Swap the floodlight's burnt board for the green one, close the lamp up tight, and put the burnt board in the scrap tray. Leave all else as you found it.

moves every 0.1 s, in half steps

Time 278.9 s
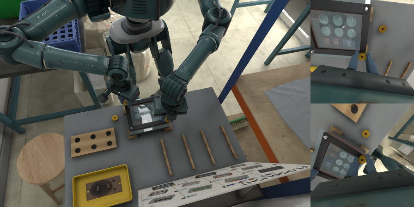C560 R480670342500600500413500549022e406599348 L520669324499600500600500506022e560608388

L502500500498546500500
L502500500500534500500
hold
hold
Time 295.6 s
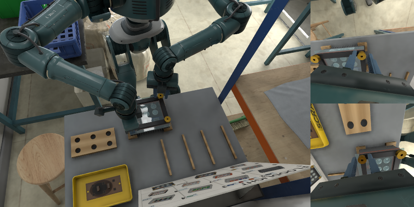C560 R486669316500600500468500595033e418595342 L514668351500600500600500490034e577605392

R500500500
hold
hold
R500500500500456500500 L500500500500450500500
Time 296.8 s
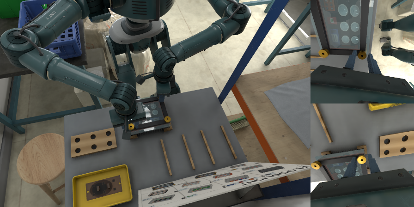C560 R486669316500600500408500461033e418596342 L514668351500600500485500599034e577606392

R500498500500392498500 L500500500500382500500
R500500500500392500500 L500500500500384500500
R500500500498388500500e502498500 L500500500500386500500
R500500500498384500500 L500500500500390502500
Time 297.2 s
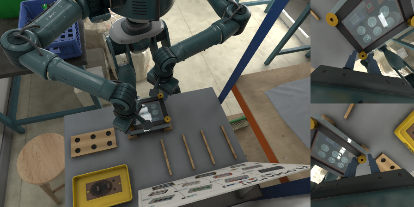C560 R486669316500600500468500405033e417597342 L514668351500600500415500552034e577607392

R500500500500382498500 L500500500500392502500
R500500500500382498500 L500500500500392500500
R498500500500384500500e500498500 L500500500502394500500
R500500500498384500500 L498500500502396500500
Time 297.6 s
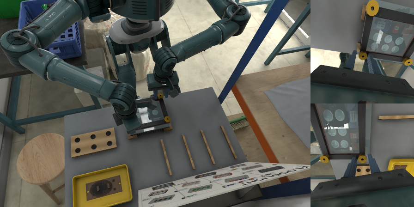C560 R486669316500600500553500415033e417597342 L514668351500600500403500474034e577607392

R502500500498382500500 L500500500500392500500
R500502500500380500500 L500500500500392500500
R500500500500382500500e500498500 L500500500500394500500
R500500500500382498500 L500500500500394500500
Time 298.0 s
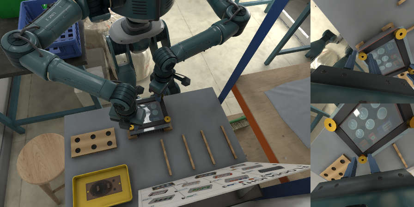C560 R486669316500600500599500490033e417598342 L514668351500600500453500412034e577608392

R500500500500382498500 L500500500500394500500
R500500500498382500500 L500500500500394500500
R500500500498398500467e502498500 L500500500500408502467
R500500500500482500500 L500500500500484502500
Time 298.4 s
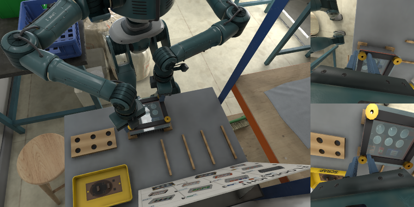C560 R486669316500600500580500560025e417598342 L514668351499600499518499402025e578609392

R500500500502570500500 L500500500500562500500
R500500498500612500500 L500500500500600498500
R498500499500620502500e502496500 L500500502500608498500
R498500499502620500500 L500500502500608498500
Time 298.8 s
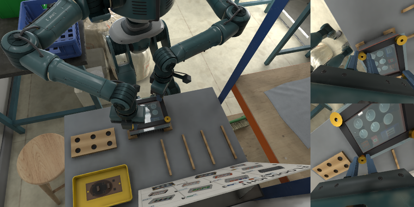C560 R486669316500600500599500484023e417598342 L514668350499600500449499414024e577608392

R498500499500620500500 L500500502500610498500
R498500499500620502500e502494500 L500500502500610498500
R498500499500620502500 L501500504500606500500
R498500499502620501500 L501500504500606500500
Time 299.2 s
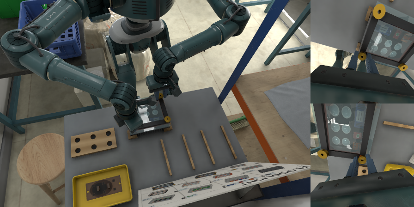C560 R486669316501600500549500413023e417597342 L514668350500600500402499479024e577607392

R496500499502618501500 L503500503500608500500
R496500499502618501500e502496500 L503500503500608500500
R496500499502620501500 L503500503500608498500
R496500501502620501500 L503500503500610498500
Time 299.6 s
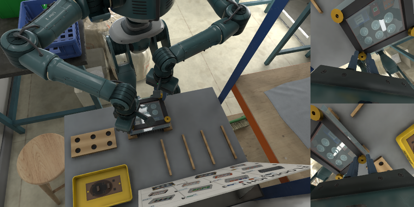C560 R486669316501600500473500404023e417597342 L514668350499600499412500548024e577607392

R496500501502614501500 L505500503500612498500
R496500501502610501500e504494499 L505500503500616498500
R496500501502610501500 L505500503500618498500
R498500500502610501500 L507500502499620496500
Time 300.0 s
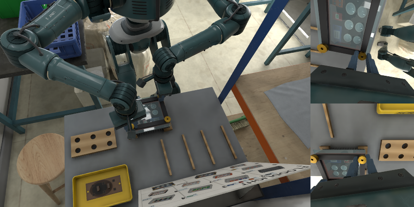C560 R486669316500600499406500465023e417596342 L514668351499600500490500599024e577606392

R498500500502610501500 L507500502497620497500
R498500500502610501500 L506500501498620499500
R498500500502608501500e502496500 L506500501500618498500
R498500500502606501500 L506500501500618498500
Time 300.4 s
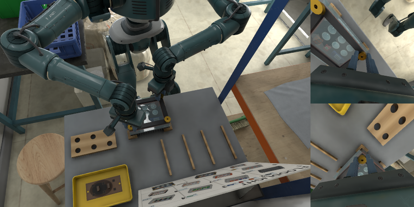C560 R486669316501600500411500545023e417596342 L514668351499600500572501570024e577606392

R499500502502608501500 L506500499498620499500
R499500502500606502500e504494499 L504500499498618499500
R498500500502608501500 L504500499498620499500
R500500500502606501500 L504500499498618499500
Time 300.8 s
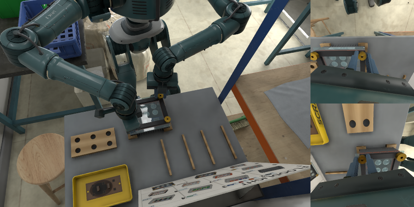C560 R486669316501600500470500595023e417595342 L514668351499600500599501487024e577605392

R500500500502592501515 L503500497498602499514
R500500500502518500510 L501500498500520500509
R500500500500436500500e502498500 L502500500500430500500
R500500500500400500500 L500500500500390500500
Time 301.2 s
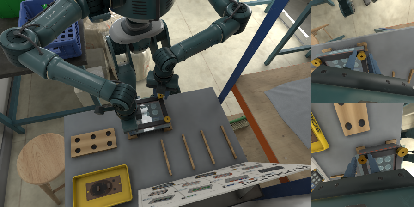C560 R486670316500600500465500594033e418596342 L514668351500600500600500493033e577605392

R500498502500392500500 L500500500500382500500
R500500500500392500500 L498500500500380500500
R500500500498394499500e500500500 L498500500500382500500
R500500500498394499500 L500500500500382500500
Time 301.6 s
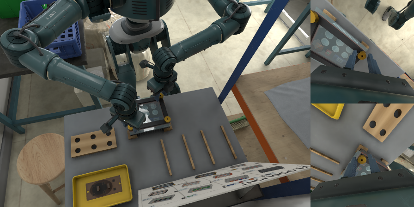C560 R486669316500600500413500549033e418596342 L514668351500600500576500565033e577606392

R500500500498392499500 L500500500500380502500
R500500500500394500500 L500500500500382502500
R500500500500392500500e502496500 L500500500502380500500
R500500500500392500500 L500500500502382500500
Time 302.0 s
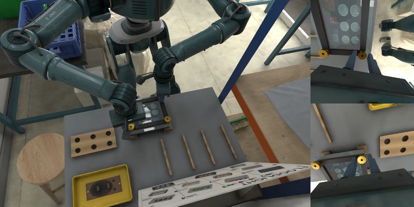C560 R486669316500600500408500461033e417596342 L514668351500600500485500599033e577606392

R500500500498392499500 L500500500500384500500
R500500500498390499500 L502500500500384500500
R500500500500390500500 L500500500500386500500
R500500500500386500500e502498500 L500500500500388500500
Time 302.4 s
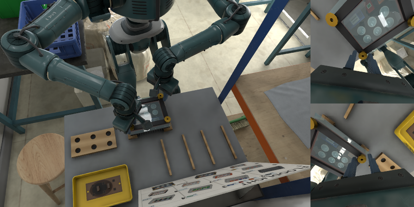C560 R486669316500600500468500405033e417597342 L514668351500600500415500552033e577607392

R500500500500382500500 L500500500500392500500
R500500500498382499500 L500500500500394500500
R500500500500382498500 L500500500500394500500
R500500500500382500500e502498500 L500500500500394500500
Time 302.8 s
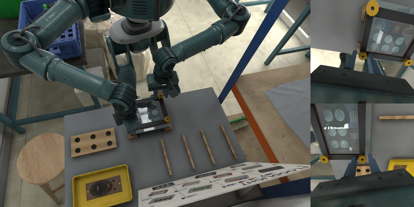C560 R486669316500600500554500416033e417598342 L514668351500600500404500474033e577607392

R500500500498382500500 L500500500500392500500
R500500500498382499500 L500500500500394502500
R500500500500382500500 L500500500500394502500
R500500500500382500500e502494500 L500500500502394500500
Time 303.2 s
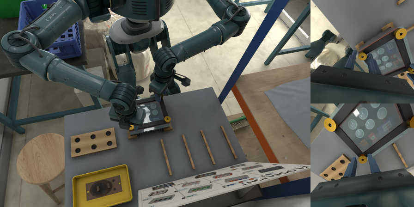C560 R486669316500600500599500489033e417598342 L514668351499600500452499412033e578608392

R500500500500380500500 L500500500502392500500
R500500500498382499500 L500500500500392500500
R500500500500400500467 L500500502500410500467
R500500500500480500500 L500500500500482500500
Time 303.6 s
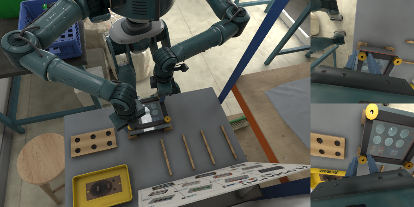C560 R486669316500600501580500560025e417598342 L514668351500600500518500402027e578609392

R500500500500570500500 L500500500500562500500
R500500498500612500500e502494500 L498500500500600500500
R500500498500612502500 L499500502500602500500
R498500499500568500500 L499500502500564500500
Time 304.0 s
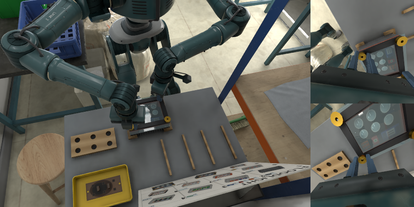C560 R486669316500600500600500491024e417597342 L515668350499600500454500411022e577608392

R498500499500524500500
hold
L499500504500502500500
R498500499500508500500 L499500504500510500500
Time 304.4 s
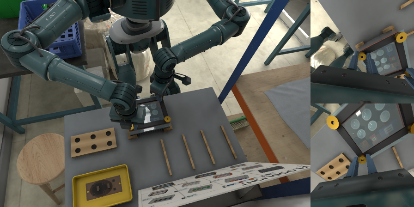C560 R486669316500600500599500486024e417598342 L514668350499600500450499413022e577608392

R498500499500550500500 L499500504500546500500
R498500499500594500500 L499500504500586500500
R498500499502616501500e502498500 L499500504500604500500
R498500499502620501500 L501500504500608498500
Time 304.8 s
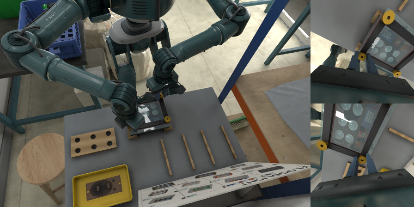C560 R486669316501600500567500426024e417598342 L514668350499600500409499459022e577608392

R498500499500620502500 L501500504500610498500
R496500499500620502500e502494500 L501500506500608500500
R496500499502620501500 L503500505500608500500
R496500499502620501500 L503500505501610498500
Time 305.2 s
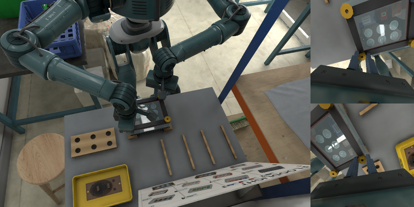C560 R486669316501600500484500401024e417597342 L514668350499600499408499538022e577607392

R496500501502618501500 L505500505501610498500
R496500501502614501500e504494499 L505500505500612498500
R496500501502612501500 L505500505500616498500
R496500501504608501500 L507500504499616496500
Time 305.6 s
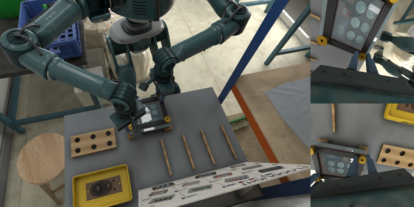C560 R486669316501600499415500447024e417596342 L513668350498600500468500595022e577607392

R496500501504606501500 L507500502499618496500
R496500501502608501500 L507500502499620496500
R499500502502610501500e502496500 L508500500499620496500
R499500502502608501500 L508500500498618499500
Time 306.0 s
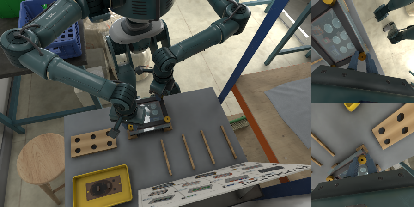C560 R486669316500600500403500525024e418596342 L514668351499600500554500584022e577606392

R499500502502606501500 L508500498498618499500
R499500502502608501500 L506500499498620499500
R499500502502608501500e502496500 L506500499498620499500
R499500502502606501500 L505500497498620499500
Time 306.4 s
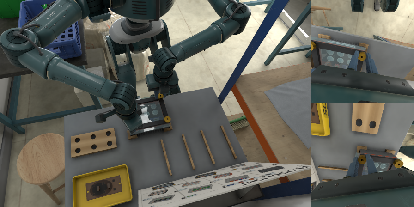C560 R486670316500600499443501582024e417596342 L514669351499600501598501521022e577606392

R500500502502608501500 L503500497498620499500
R500500500502592500514e504494499 L503500497496602499515
R500500500502516500509 L501500498498520499511
R500500500502436500500 L500500500500430500500
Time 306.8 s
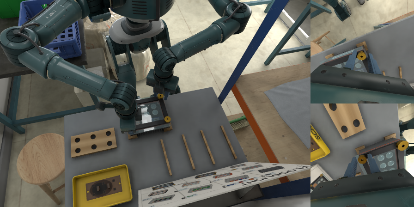C560 R486670316500600500484500599033e418595342 L514669351500600500596500472033e577605392

R500500500500400500500 L500500500500390500500
R500500500500394500500 L500500500500382500500
R500500500500394500500e502498500 L500500500500382500500
R500500500500394500500 L500500500500382500500
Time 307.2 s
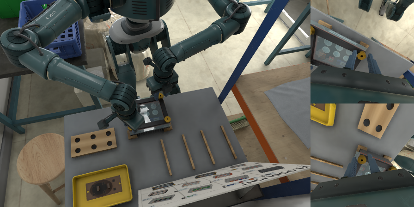C560 R486670316500600500418500557033e418596342 L514669351500600500582500557033e577606392

R500500500498394499500 L500500500500382502500
R500500500498394499500 L500500500500382502500
R500500500500394500500 L500500500500382500500
R500500500500394500500e502496500 L500500500500382500500
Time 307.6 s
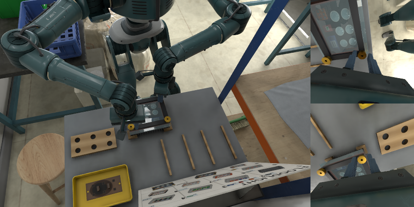C560 R486670316500600500402500480033e417597342 L514669351500600500507500600033e577606392

R500500500500394498500 L500500500500384500500
R500500500498392499500 L500500500500382500500
R500500500498390499500 L500500500500384500500
R500500500500388500500 L500500500500386502500
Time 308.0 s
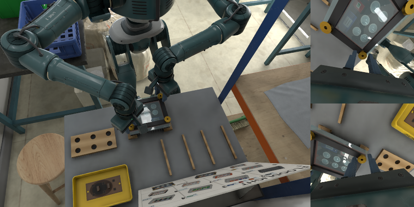C560 R486670316500600500440500420033e417597342 L514669351500600499435500576033e577607392

R500500500500386500500e502498500 L500500500500390502500
R500500500500384500500 L500500500502392500500
R500500500498382499500 L500500500502392500500
R500500500500382498500 L498500500500394500500
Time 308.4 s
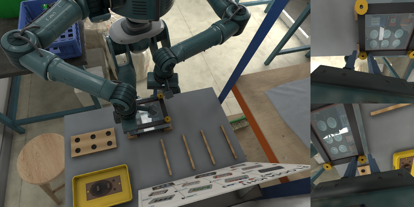C560 R486670316500600500523500403033e417597342 L514668351500600500400500504033e577607392

R500500500500382500500e500498500 L500500500500394500500
R500500500498382500500 L500500500500394500500
R500500500498382499500 L500502500500394500500
R500500500500380500500e500500500 L500500500500392500500
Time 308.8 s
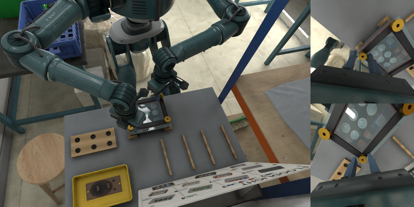C560 R486670316500600500595500467033e417598342 L514669351500600500436500423033e577608392

R500500500500380500500 L500500500500392500500
R500500500500382500500 L502500500500394502500
R500500500500382498500e502498500 L500500500500394502500
R500500498498400499467 L500500500502408500467
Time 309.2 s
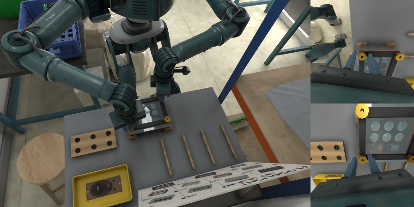C560 R486670316500600500585500552033e417598342 L514669351499600499510499400032e578609392

R500500500498482500500 L500500500502484500500
R500500500500570502500 L500500500500564500500
R500500498502610501500 L498500500500600500500
R500500498502620500500 L499500502500608500500
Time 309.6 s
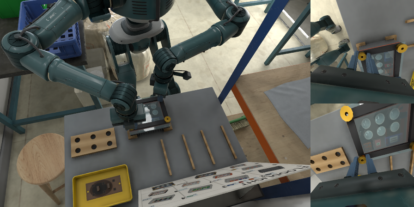C560 R486670316500600501600500507022e417598342 L515669350500600500467500406024e577609392

R498500499500620500500e502496500 L499500502498610500500
R498500499500620502500 L499500502500610500500
R498500499500620502500 L501500504500610500500
R498500499500622502500e500498500 L501500504500610500500
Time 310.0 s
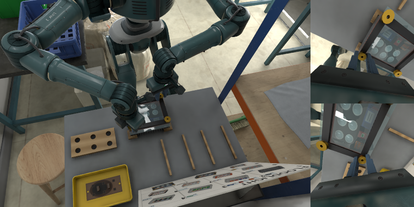C560 R486670316500600500575500434022e417598342 L514669350500600500413499451024e577608392

R496500499500620502500 L501500504500608500500
R496500499502620501500 L501500506500610500500
R496500499502618501500e504494499 L503500505500612498500
R496500499502616501500 L503500505500614498500
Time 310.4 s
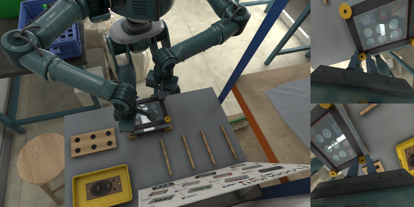C560 R486670316501600500486500401022e417597342 L514669350499600499409500541024e577607392

R496500501502614501500 L503500505501616498500
R496500501502610501500 L505500505501618498500
R496500501502608501500 L505500505500618498500
R496500501502610501500e502494500 L507500502500620498500
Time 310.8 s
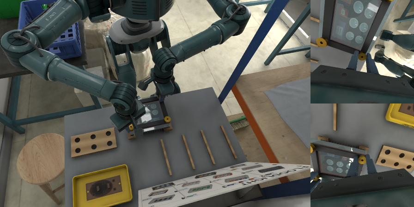C560 R486670315500600499417500444022e417597342 L514669350498600500474500597024e577607392

R496500501504610501500 L507500502499620496500
R497500503504608501500 L507500502499618496500
R497500503502610501500 L506500501500620498500
R499500502502610501500e502496500 L506500501500620498500
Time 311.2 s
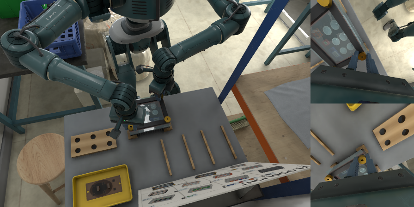C560 R486670315500600499402500522022e417597342 L514669351499600500560500580024e577606392

R499500502502608501500 L506500499498618499500
R499500502502602501500 L506500499498610499500
R499500502502564500500 L506500499498570499500
R500500502502524500500 L504500499
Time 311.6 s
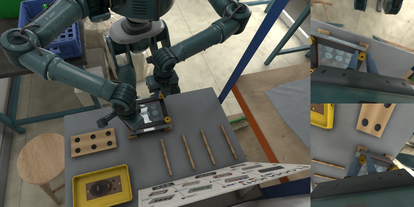C560 R486670316500600500429500571022e417596342 L514669351499600500595501530024e577606392

hold
hold
R500500502500504500522 L502500500500502500521
hold
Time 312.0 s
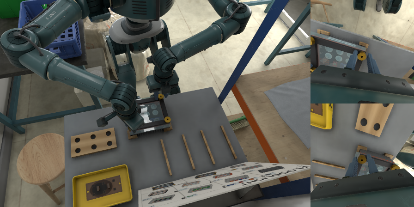C560 R486670316500600500431500572032e418596342 L515669351500600500596501529034e577606392

hold
hold
R500498498
R500492500 L498492500
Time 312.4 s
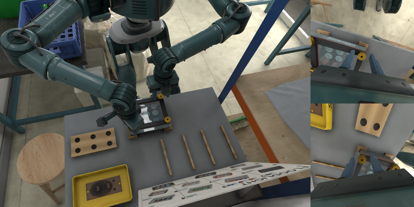C560 R486669316500600500431500573044e417596342 L515669351500600500596501529045e577606392

R500480500 L498482500
R498458500 L500462502
R495438503 L503446503
R481430515e473468517 L511432512
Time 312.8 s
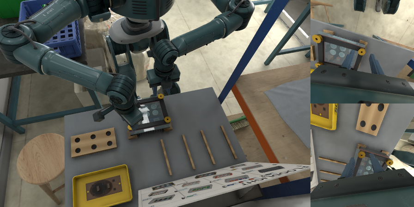C560 R485659316500600500431500573044e416593343 L515659351499600500596501529045e578602392

R461430528 L521430526
R442438541 L533436541
R428448550 L544442555
R423456556 L550450562
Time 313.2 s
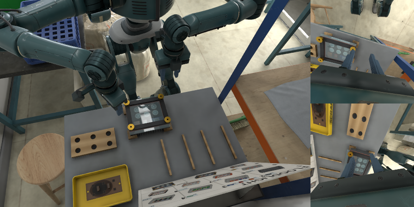C560 R472646326501600500431501573044e403590351 L523645361499600499596501529045e587594397

R428460552 L547456559
R445470538 L538468544
R464482523 L523480527
R482492511 L511490512
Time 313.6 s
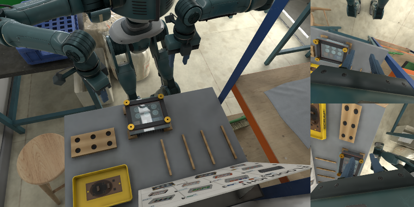C560 R462640333501600500431501573044e391593361 L530640369499600499596501529045e597591404

R495498503
hold
L500502500
hold
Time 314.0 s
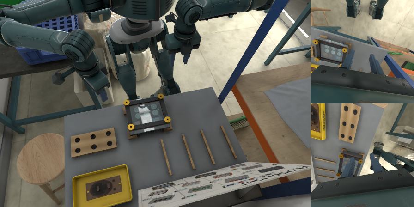C560 R461640333500600500431500573044e391593361 L530639370500600500596500529045e597591404

hold
L500500500
hold
hold
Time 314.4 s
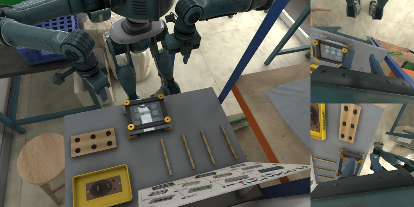C560 R461640333500600500431500573044e391593361 L530639370500600500596500529045e597591404

done
